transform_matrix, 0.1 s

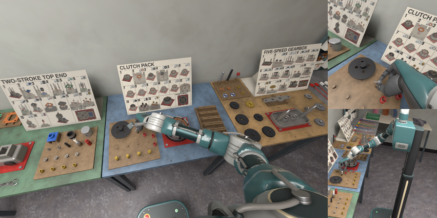R 520 53 860, -2 35 -94, 99 16 3, 2, tips 15 34 124, 16 59 126, 7 44 63, -10 42 57, -22 42 51. Base. Head -11 53. Camera 126 -17 1527, 59 -11 -80, -19 -98 0
matrix: -0.162 0.986 -0.024 0.520 0.923 0.160 0.350 0.053 0.349 0.034 -0.936 0.860; gripper: 0.002; thumb: 0.015 0.034 0.124; index: 0.016 0.059 0.126; middle: 0.007 0.044 0.063; ring: -0.010 0.042 0.057; little: -0.022 0.042 0.051
base: 0.000 0.000 0.000
head: -0.192 0.924

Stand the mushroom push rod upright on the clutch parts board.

matrix: -0.200 0.980 0.017 0.520 0.968 0.195 0.161 0.055 0.154 0.049 -0.987 0.864; gripper: 0.000; thumb: 0.016 0.041 0.122; index: 0.017 0.051 0.123; middle: 0.007 0.044 0.064; little: -0.021 0.041 0.052
